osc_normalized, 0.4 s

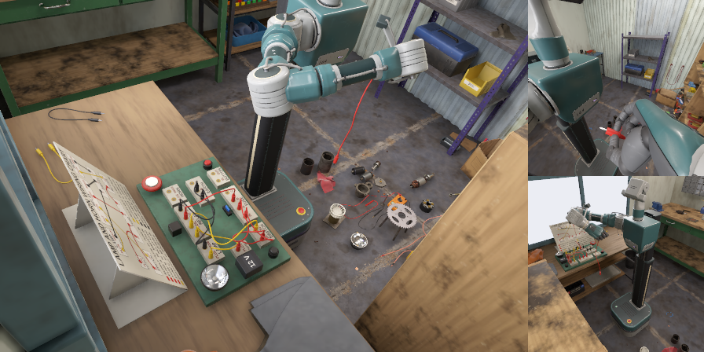R 290 -58 1215, -59 -16 -79, -27 96 1, 0, tips 19 35 106, 20 56 108, 7 45 63, -10 43 56, -22 42 50. Base. Camera 867 -892 1791, -49 46 -74, 56 81 14

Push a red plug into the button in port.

[-0.013, -0.033, 0.007, -0.002, 0.010, -0.004, 1.00, 0.000, 0.000, 0.000, 0.000, 0.000, 0.000, 0.000, 0.000, 0.000, 0.000, 0.000, 0.000, 0.000, 0.000, 0.000, 0.000, 0.000, 0.000]
